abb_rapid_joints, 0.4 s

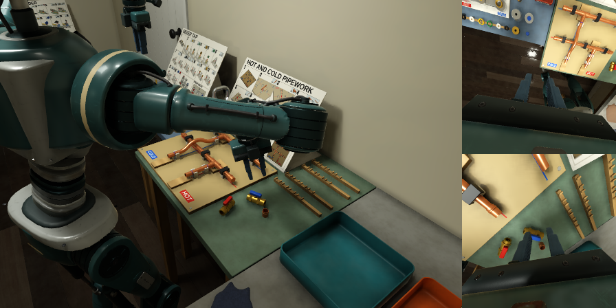R joints 80 67 -106 119 63 -79 16, 375 -335 86, 7 -23 -97, 66 -72 21, 31. L joints 130 34 -117 99 -58 84 32, 444 151 363, 0 0 -100, -40 -92 0, 30. Torso joints 470. Base. Camera -301 -658 683, 70 43 -58, 53 -85 1
T_ROB_R: MoveAbsJ [80.1,67.0,-106.1,118.7,62.9,-79.1,16.5], vmax, fine, tool0;
T_ROB_R: g_MoveTo 30.6;
T_ROB_L: MoveAbsJ [130.3,34.1,-116.7,99.0,-58.1,84.1,31.8], vmax, fine, tool0;
T_ROB_L: g_MoveTo 30.3;
Set_torso [470.0];
Set_base [0.0,0.0,0.0];

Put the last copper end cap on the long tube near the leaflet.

T_ROB_R: MoveAbsJ [76.7,79.5,-105.0,122.9,55.0,-63.8,22.2], vmax, fine, tool0;
